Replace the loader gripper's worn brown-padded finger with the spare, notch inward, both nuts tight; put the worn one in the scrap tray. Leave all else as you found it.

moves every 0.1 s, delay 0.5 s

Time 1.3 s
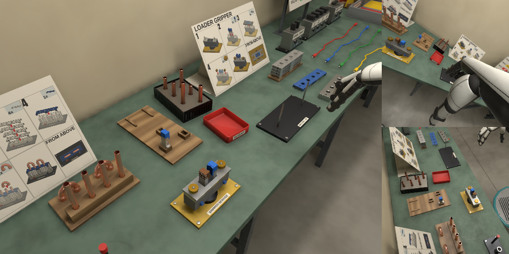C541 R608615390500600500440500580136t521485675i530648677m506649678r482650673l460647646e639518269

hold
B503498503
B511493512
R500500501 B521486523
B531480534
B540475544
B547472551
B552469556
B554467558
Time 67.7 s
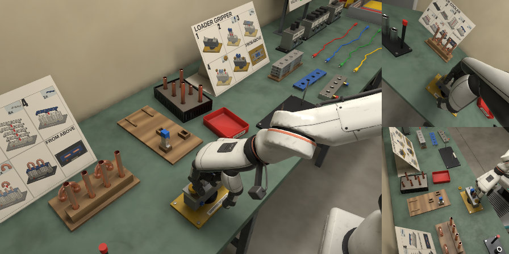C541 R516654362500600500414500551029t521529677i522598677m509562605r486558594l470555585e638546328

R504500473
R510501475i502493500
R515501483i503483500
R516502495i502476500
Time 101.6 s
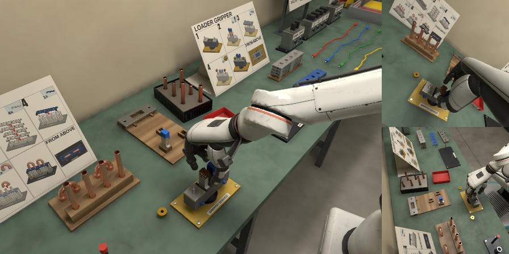C541 R511649378500600500427500568029t522531677i522601678m509561605r486557594l470555584e629544329

Rt500506500i500494500
Rt500505500i500493500
Rt500506500i500493500
Rt500506500i501493500
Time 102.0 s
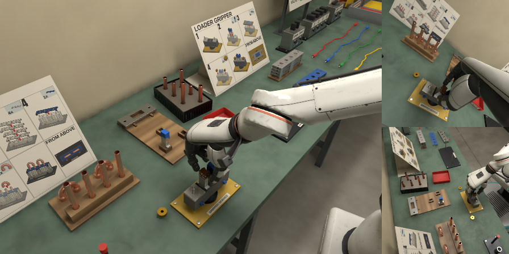C541 R511649378500600500427500568021t521536677i522595678m509561605r486557594l470555584e629544329

Rt500502499i501497499
Rt501508497i502491497m500500498r500500498l501500499
Rt501515495i502484494m500500495r500500496l501501496
Rt502520494i503480493r500500496
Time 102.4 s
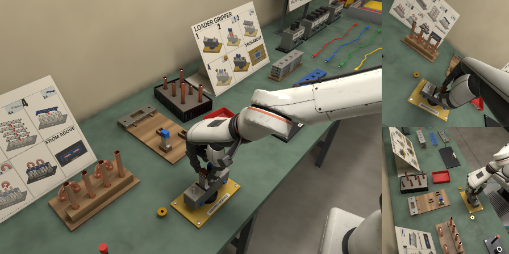C541 R511649378500600500427500568010t521543677i522588679m509561605r486557594l470555584e629544329

Rm500500495r500500496l501501496
Rt502520494m500500496r500500496l501501497
Rm500500496r500501496l501501497
Rm500500496r500501496l500501497
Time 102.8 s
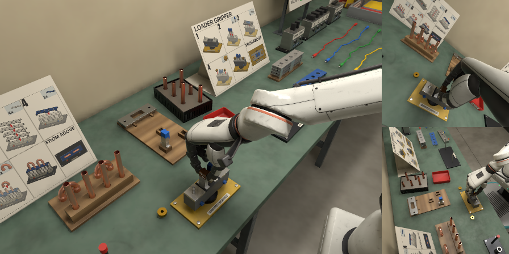C541 R511649378500600500427500568006t521545677i523584679m509562604r486557593l470555584e629544329

Rm500500496r500501496l500501497
Rm500500496r500501496l500501497
R500496500m500500496r500501496l500501497
R500491500m500501496
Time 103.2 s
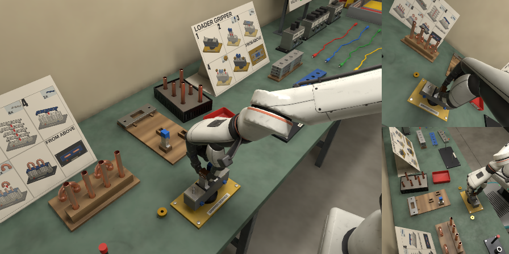C541 R511649378500600501427500568005t522546677i523583678m509562599r486557588l470557579e629544329

R500486500m500501497r499502498l500501498
R500484501
R500477501
R502468501
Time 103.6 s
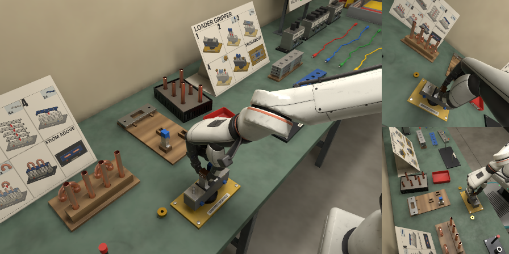C541 R511649378500600501427500568005t522546677i523583678m509562593r486559583l469558574e629544329

R503460505
R504456512
R506463525
R510479541
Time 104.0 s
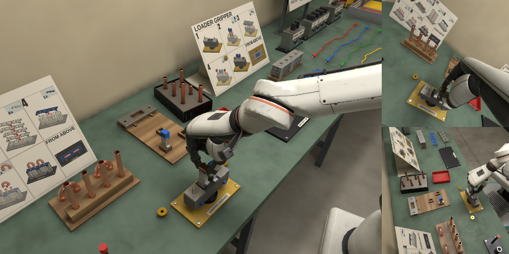C541 R511643378500600501427500568006t522546677i523583678m509563590r486560580l469559572e631544329

R513493552
R513499555
R513501554
R514500552
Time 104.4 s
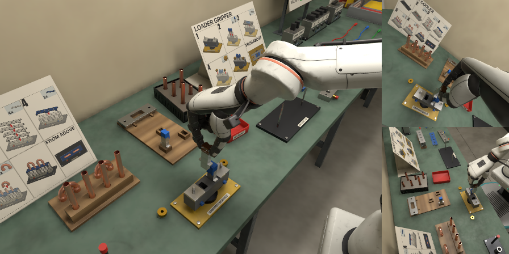C541 R512625381499600501427499568006t522546677i523583678m509563590r486560580l469559572e636545326

R514500550
R513500552
R513502554
R514504552
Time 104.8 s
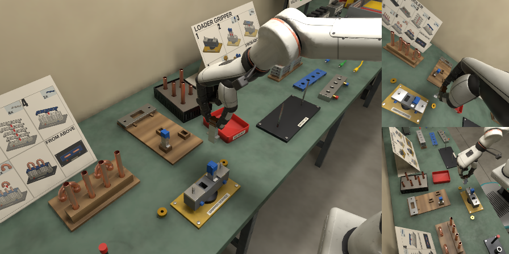C541 R518622403500600499427501568006t522546677i523583678m509563590r486560580l469559572e630544324

R514508550
R512513547
R511523543
R510534538501500500500
